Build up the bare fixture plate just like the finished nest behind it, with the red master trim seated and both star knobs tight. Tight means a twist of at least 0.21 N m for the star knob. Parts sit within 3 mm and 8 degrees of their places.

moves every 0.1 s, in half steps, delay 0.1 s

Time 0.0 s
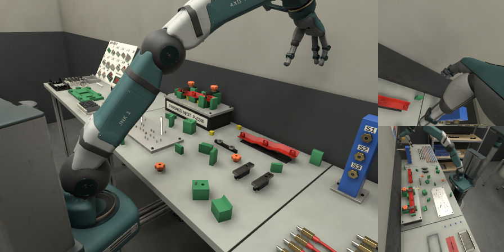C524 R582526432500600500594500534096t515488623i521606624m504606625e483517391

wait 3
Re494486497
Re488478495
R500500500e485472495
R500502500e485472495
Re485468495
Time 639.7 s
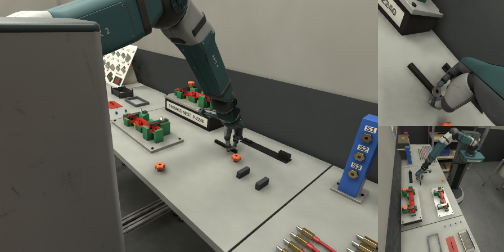C524 R541607449500600500566500575013t516526624i515567625m506543574e483492378

Rt500503500i500496500
Rt500503500i500497500
Rt499503500i500496500
Rt499504500i500496500
Rt500501500i500498500
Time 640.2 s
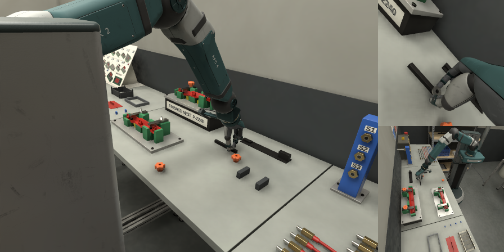C524 R541607449500600500566500575009t515529624i515563626m506543574e483492378

Rt501505498i501495498m500500498
Rt501507498i501493498m500500497
Rt501508498i501492498m500500497
Rm500500497
Rm500500497
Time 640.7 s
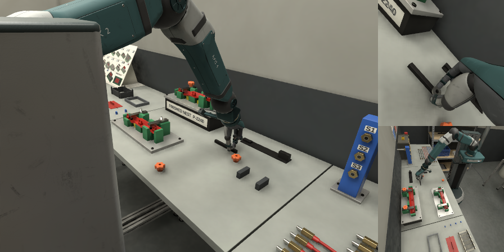C524 R541607449500600500566500575008t516530624i516562625m506543571e483492378

Rm500500497
Rm500500497
hold
Rm500500497
hold
Rm500500497
R500498500
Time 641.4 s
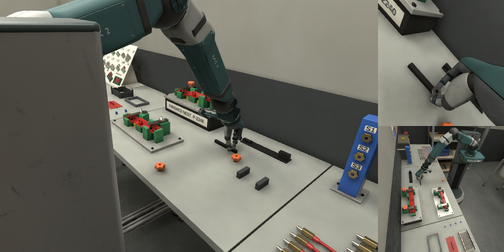C524 R541607449500600500566500575008t516530624i516562625m506544565e483492378

R500494500
R500480500m500501498
R500460500
R490442506500498500500
R464430518500494500500
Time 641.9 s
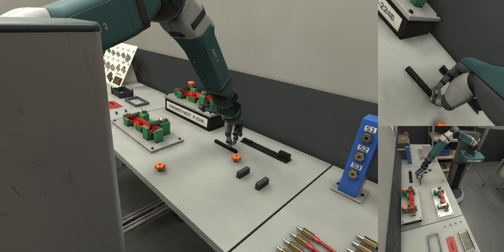C524 R540600449500600500566500575008t516530624i516562625m506545563e481487377

R438434529500490500500
R416450535500486500500
R405466536498484501500
R404474534498484501500
R404472534500482500500
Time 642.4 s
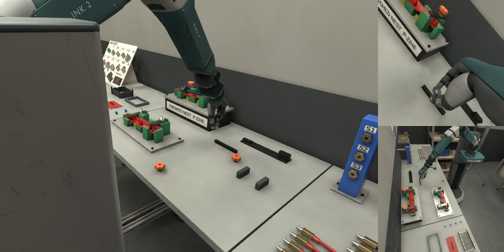C524 R520588457500600500556500583008t516530624i516562625m506545562e470476378

R404468537500482500500
R404468542500482500500
R403470544498482501500
R403476549498482501500
R403486556500482500500
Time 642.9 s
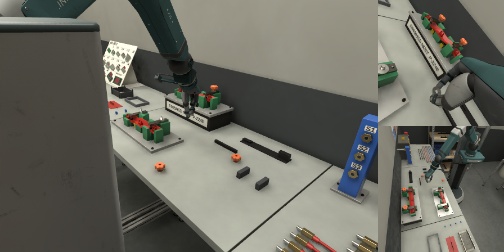C524 R496581467500600499542500591008t516530624i516562625m506545562e459470379

R405498564501482502500
R409504571501482502500
R411506574500482500500
R415502577500482500500
R414500575500484500500
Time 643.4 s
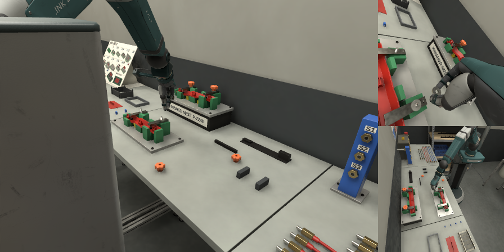C524 R472581486500600499526501597008t516530624i516562625m506545562e450476387

R414502571501486502500
R413504569501486502500
R415502570502484499500
R423512563502486499500
R441532546501490502500
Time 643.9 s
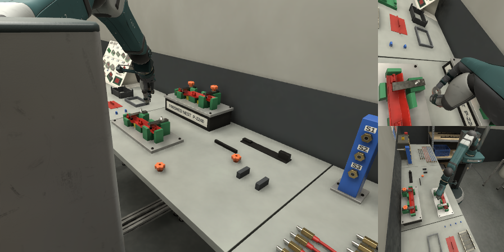C524 R453582502500600499514501599008t516530624i516562625m506545562e441488396

R460544527
R481536511503498501500
R494522501
R499514498
R499508498
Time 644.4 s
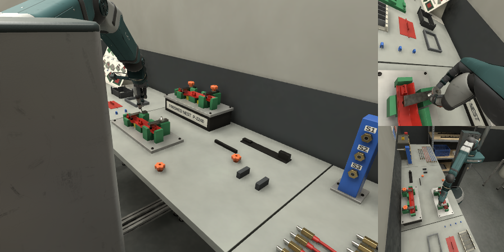C524 R448590505500600500512500599008t516530624i516562625m506545562e439495399

R500504500
hold
hold
R500500500
R499502498
R499506498
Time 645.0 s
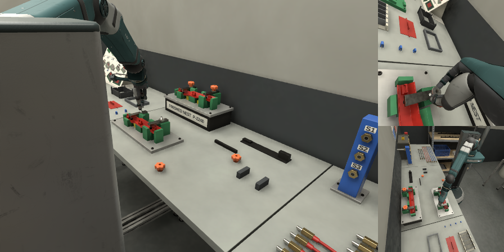C524 R448590505500600500512500599008t516530624i516562625m506545562e439496399

R499506498
R500506500
R500506500
R500506500
R500506500
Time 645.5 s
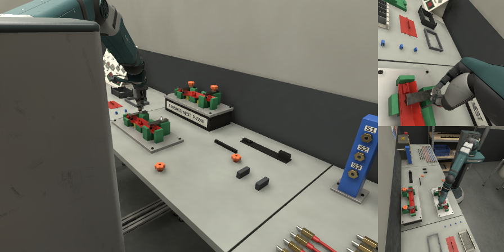C524 R448592505500600500512500599008t516530624i516562625m506545562e439496399

R500506500
R501506502
R501506502
R502506499
R502506499
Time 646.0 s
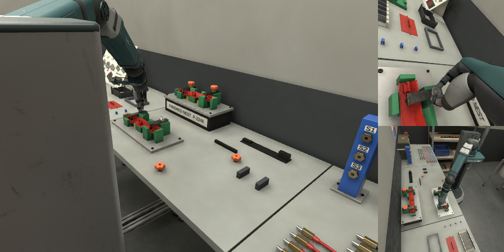C524 R448594505500600500512500599008t516530624i516562625m506545562e440498400

R500504500
hold
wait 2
Rt500504499i500496499
R498498501t500501500i500499500
Rt500498500i500502500
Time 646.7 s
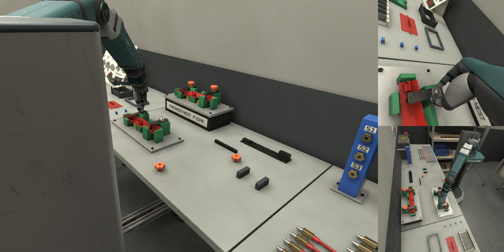C524 R448594505500600500512500599008t516530624i515562625m506545562e440498400

Rt500497500i500503500
hold
hold
Ri500502500m500499505
Rm500499506
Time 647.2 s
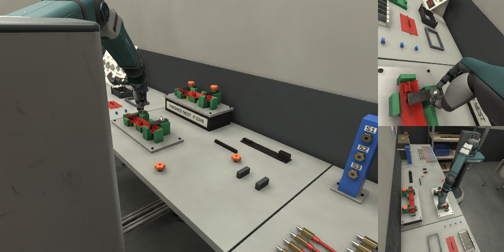C524 R448594506500600500512500599013t516527624i515566626m506545563e439498400

Rm500499508
R500496500t500499501m500500504
R500490500
R502470499m500500502
R501452495i500501500
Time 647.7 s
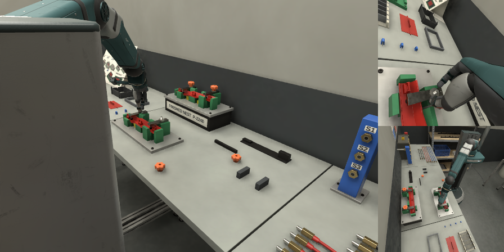C524 R448593506500600500512500599014t516526625i515567626m506543570e439496399

R511442471500502500500t500499500m500500502
R519444445500504500500t500498500i500502500m500500502
R529462421498506501500m500500502
R530482409498506501500t500497500i500502500
R534492402497508499500
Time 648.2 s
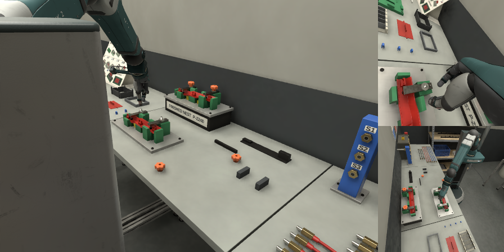C524 R452581493500600501515499599017t515524625i515569626m506543573e441478390

R536492398497508499500t500497500i500503500
R538490397498510501500
R536492398498510501500t500498500i500503500
R533496398498510501500
R534502395497510499500t500498500
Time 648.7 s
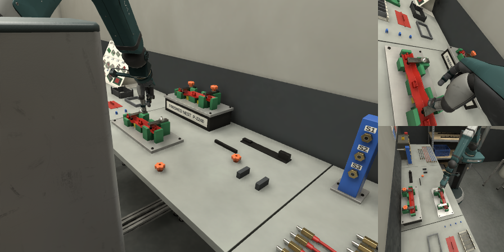C524 R461579468500600501523499597022t515521625i516573626m506543574e444462377

R535510397497512499500
R534518399498512501500t500498500i500502500
R533524400498512501500
R534524402497512499500t500498500
R534526399499514498500
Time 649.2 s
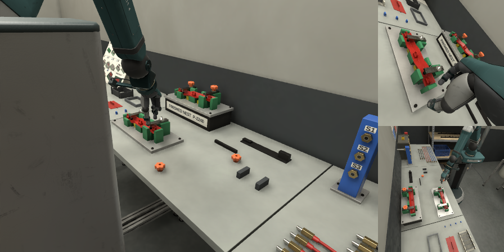C524 R469582442500600500533500594025t515519625i516575626m506543574e448455368

R533528398500516500500t500498500i500502500
R532534399498516501500
R529542410497514499500
R520556438497510499500
R510562469
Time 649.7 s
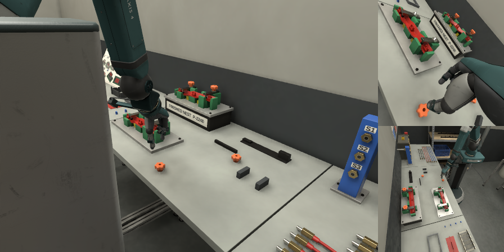C524 R476592417500600500545500589028t515517625i515577626m506543574e454456366

R503552489500502500500
R501532497
R501516497
R501512497
R502508499
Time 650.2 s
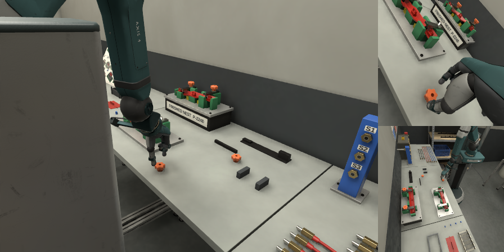C524 R476601416500600500546500589028t515517625i515577626m506543574e458462372

hold
R500500500
hold
hold
R503504501
R503510501
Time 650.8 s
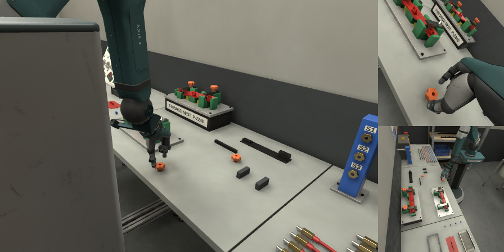C524 R477601416500600500546500589028t515517625i515577626m506543574e458463372

R502512499
R502512499
R500510500
R500512500
R501512502
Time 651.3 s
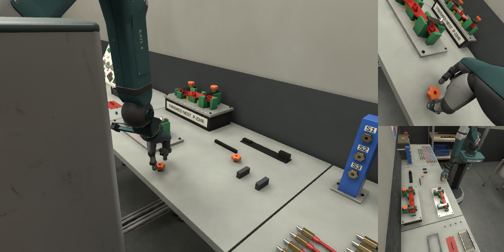C524 R477605416500600500546500589028t515517625i515577626m506543574e459465375

R501512502
R500510500
R499508498
hold
hold
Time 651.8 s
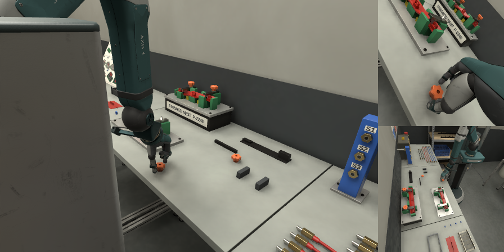C524 R477607416500600500546500589028t515517625i515577626m506543574e460467376

hold
Rt500503499i500498499
R502498499500502500500t500507499i500494499m500500499
Ri500495500m500500501
Rt500504500
R499500498500500500500t500503500i500496500
Rt500503500i500495500
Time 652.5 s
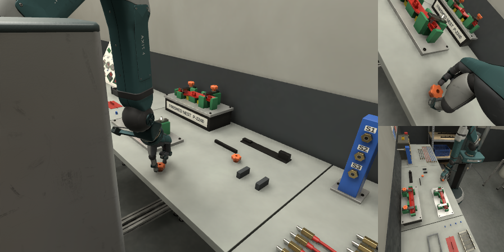C524 R477607416500600500547500588018t515524624i516572625m506543574e460467376

R500500500t500503500
Rt500503500i500496500
Rt500503500i500495500
Rt500499500i500499500
Rt500504499i500496499m500501498
Rt500506498i500494498m500500497
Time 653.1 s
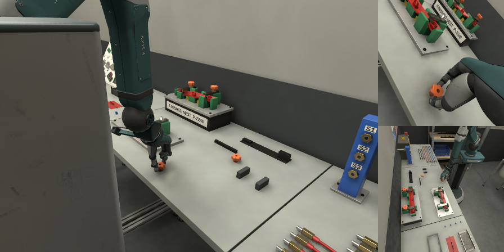C524 R477607416500600500547500588015t515525624i515567626m506543574e460467376

Rt500508499m500500497
Ri501494499m500500497
Rm500500497
Rt501506499m500500497
Rm500500497
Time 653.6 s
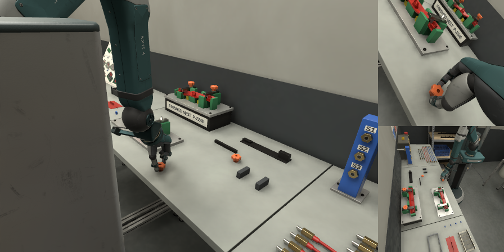C524 R477607416500600500547500588013t515527624i515567626m507544570e460467376

hold
Rm500500497
R500494500
R499486498
R501470497m500501498
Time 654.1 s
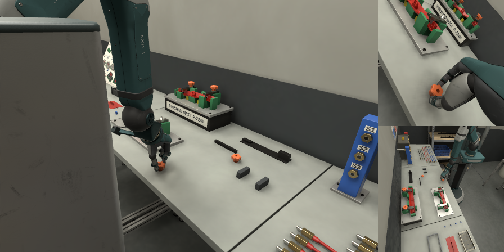C524 R477605416500600500547500588013t515527624i516567626m507544566e460466375

R502454499
R500434504
R496424514500498500500
R497426534500494500500
R498436557500492500500
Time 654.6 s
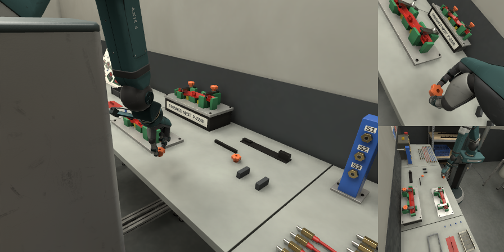C524 R477590418500600500545500589013t515527624i516567626m507545564e453454364

R497450575498492501500
R496462585498490501500
R495470588500490500500
R494472589502492499500
R492474586503492501500
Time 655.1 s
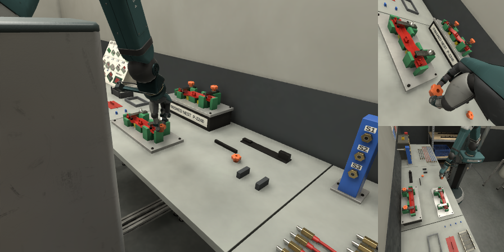C524 R476580439500600499538501593013t515527624i516567626m507545564e450454366

R492476586500492500500
R492482586500492500500
R493490587500492500500
R492500590502494499500
R491510588503494501500
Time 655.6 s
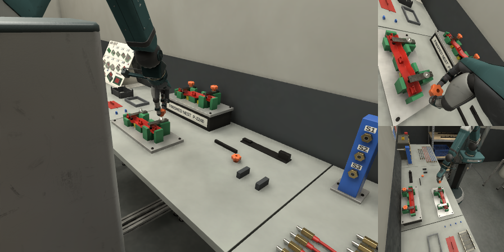C524 R474576461500600499532501595013t515527624i516567626m507545564e449461374

R494522570
R496530549502496499500
R498526529
R497516515
R499510510
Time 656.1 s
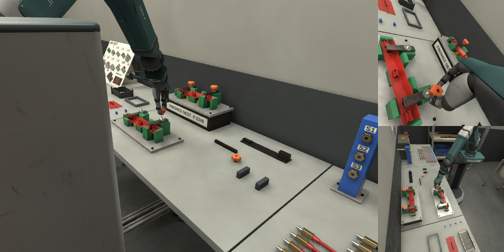C524 R473582473500600499529500596013t515527624i516567626m507545564e450470383

R499506505
hold
R498500501500500500500
R500500500
hold
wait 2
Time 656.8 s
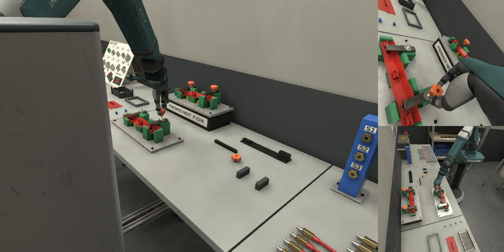C524 R473583474500600500529500596013t515527624i516567626m507545564e450470383

R500500500
R498502501t499506498
R498504501
R500504500
R500504500
R500504500
R500504500
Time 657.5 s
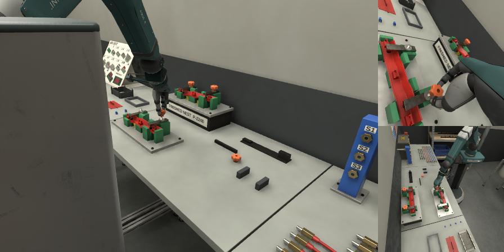C524 R473584474500600500529500596013t514527624i516567626m507545564e450471384

hold
R500502500
R499504498
hold
R499504498
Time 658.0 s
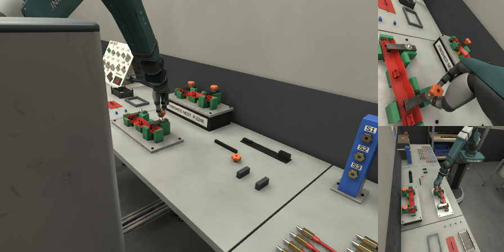C524 R473585474500600500529500596013t514527624i516567626m507545564e450472384

Rt501505499
R500504500
R500504500
R500504500
R500504500
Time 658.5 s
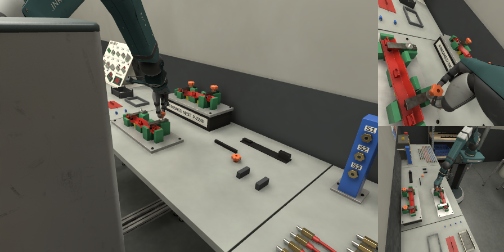C524 R473586474500600500529500596013t515527624i516567626m507545564e450472384

hold
R500502500
R500504500
hold
R500500500
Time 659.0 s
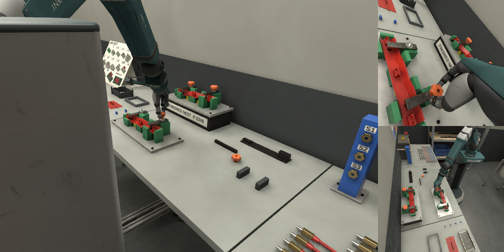C524 R473586474500600500529500596013t515527624i516566626m507545564e450473385

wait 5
Rt501508498i501492498
Rt500502499i500498499m500500501
Rt500495500i500505500m500500502
Rt497495500i502505500m500500503
Rt492498500i508502500m500500503
Rt486503500i514497500m500500503
Rt484508500i515492500
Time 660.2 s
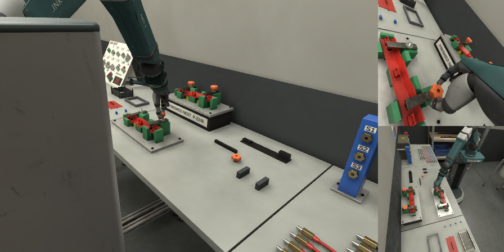C524 R473586474500600500529500596017t504525624i526569626m507544568e450473385

Rt490509500i510492500m500500502
Rt498509500i502492500
Rt505509500i496491499
Rt507509499i494491498m500500501
Rt507505500i495494498
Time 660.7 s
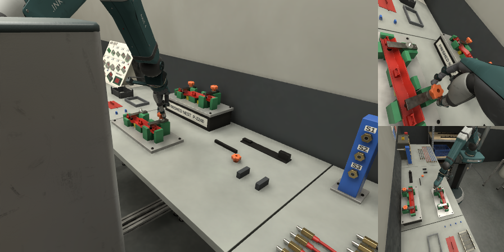C524 R473586474500600500529500596003t499534624i531560626m507544570e450473385

Rt507504500i495495498
Rt509503500i495496498
Rt510503499i494496498
Rt511503499i492496498
Rt512504498i492496498
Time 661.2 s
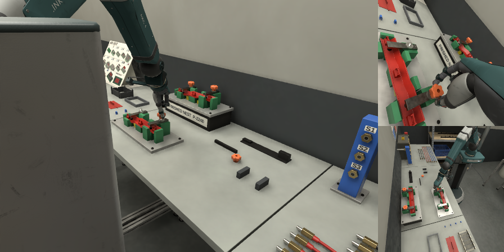C524 R473586474500600500529500596009t505530624i525564626m507544570e450473385

Rt512505498i492495498m500500501
Rt511507498i494493498
hold
Rt504499500i497501500
Rt503496500i499504500
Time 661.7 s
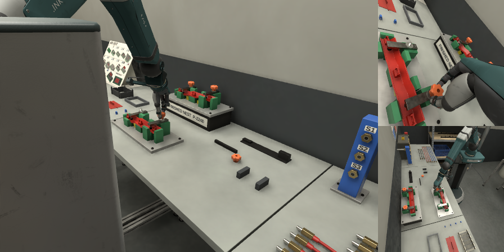C524 R473586474500600500529500596013t515527624i515567626m507544571e450473385

Rt501495500i499505500
Rt495497500i505503500
Rt487501500i512499500
Rt483506500i517494500
Rt485509500i514492500
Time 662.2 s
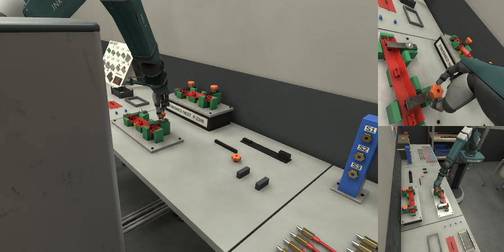C524 R473586474500600500529500596017t504524625i526569626m507544571e450473385

Rt494509499i506491499
Rt502510499i498491498
Rt507510499i494491498
Rt508505500
Ri495495499
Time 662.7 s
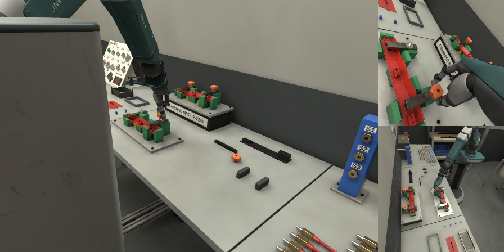C524 R473586474500600500529500596003t499534624i531560625m507544571e450473385

Rt508503500i495495499
Rt509503499i494496498
Rt510503499i493496498
Rt511504499i492496498
Rt511505498i492495498
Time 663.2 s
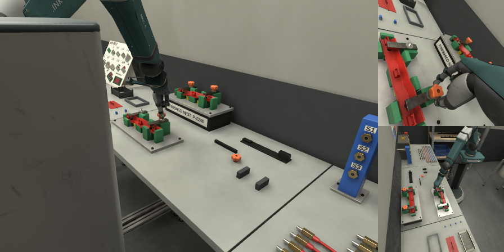C524 R473586474500600500529500596011t507529624i522565626m507544571e450473385

Rt511506498i493494498
Rt509507498i495493498
Rt505499500i496501500
Rt503497500i498504500
Rt502495500i499505500
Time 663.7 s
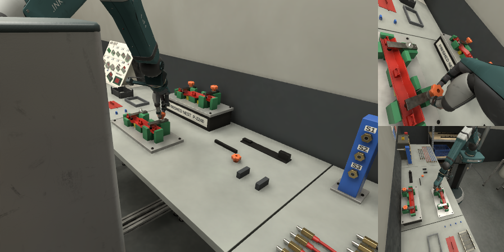C524 R473586474500600500529500596015t515526624i515568626m507544571e450473385

Rt498497500i503503500
Rt490500500i510500500
Rt484505500i515495500
Rt484508500i516492500
Rt491509499i509492499
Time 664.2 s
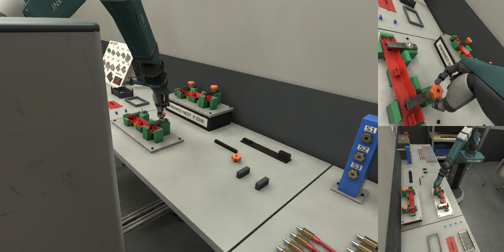C524 R473586474500600500529500596014t501526625i530566626m507544571e450473385

Rt499509499i501492499
Rt505509499i495491498
Rt507508500i494491499
Rt507505500i495494499
hold
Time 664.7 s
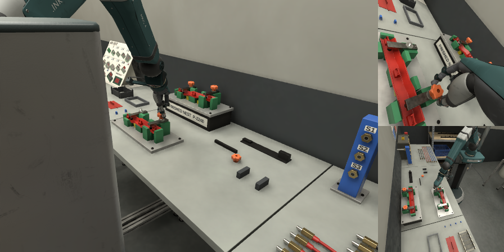C524 R473586474500600500529500596004t499533624i530560626m507544571e450472385

Rt507504500i496495498
hold
Rt507505500i496495498
Rt507505499
Rt507505499i496495498
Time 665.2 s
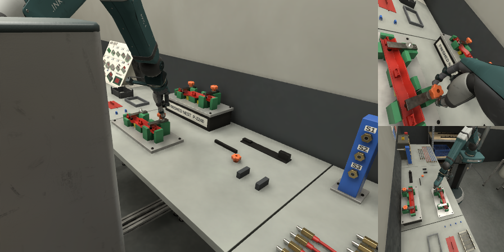C524 R473586474500600500529500596007t502532624i528562626m507544571e450472385

Rt507505499
hold
Rt499499500i501501500
Rt497497500i503503500
Rt497497500
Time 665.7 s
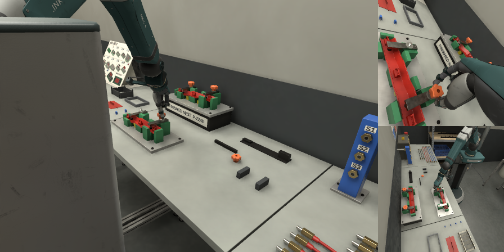C524 R473586474500600500529500596010t502530624i528564626m507544571e450473385

Rt497499500i503501500
Rt496501500i503499500
Rt496503500i504497500
Rt498504500i503496500
Rt501505500i499495499
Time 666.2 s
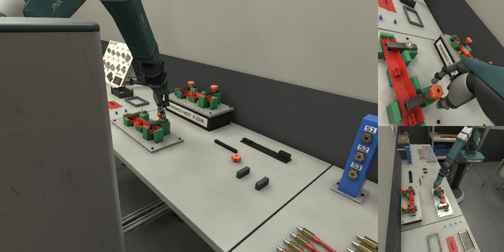C524 R473586474500600500529500596007t497531624i534562626m507544571e450473385

Rt505507500i495493499
Rt508508499i494492498
Rt508505500
hold
Ri497495498
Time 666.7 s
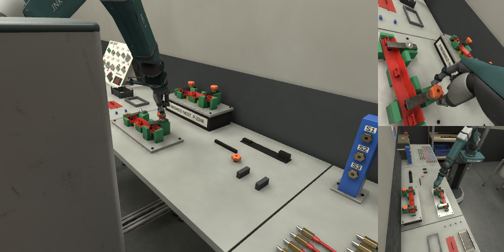C524 R473586474500600500529500596002t500534624i530559626m507544571e450473385

hold
hold
Rt506504500i497495499
hold
hold
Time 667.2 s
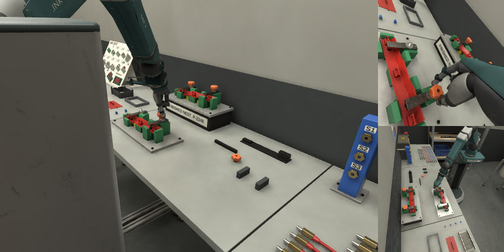C524 R473586474500600500529500596003t501534624i530560626m507544571e450473385

hold
Rt504505499
Rt500502500i500498499
Rt497498500i503502500
Rt497496500i503504500
Rt502494500i499506500
Rt508492500i492508500
